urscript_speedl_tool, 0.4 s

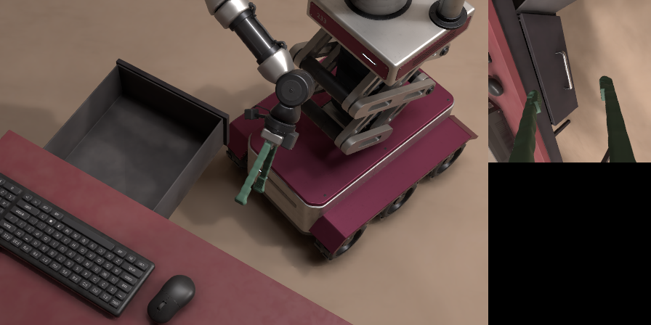R 41 1504 822, -35 74 -57, 38 67 64, 96. Camera 2198, 2 86 51, 100 -2 0

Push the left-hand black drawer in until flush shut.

halt
